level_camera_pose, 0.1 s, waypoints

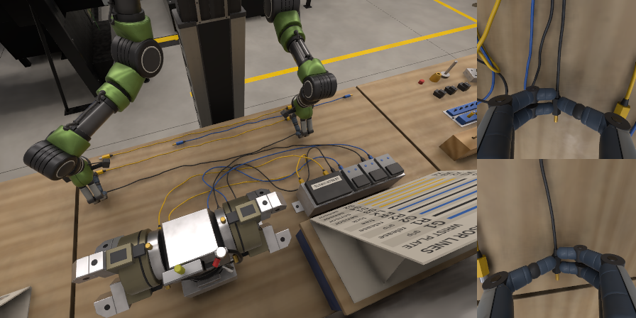R -454 671 306, 11 98 -19, 47 -22 -86, 2, tips 0 -9 127, 12 9 131, -12 11 131. L 225 671 560, 7 98 -20, -33 22 92, 2, tips 0 9 127, 12 -9 131, -12 -10 131. Base. Camera 691, -1 84 55, 100 1 0
R386668326511598481547478414002t500500500i500500500m500500500 L556668390507598480467522592002t500500500i500500500m500500500 B500500500

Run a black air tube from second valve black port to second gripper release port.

R387667326511598481546478414000t500509495i500490494m500489494 L557667390507598480467522592000t500491495i500511493m500510494
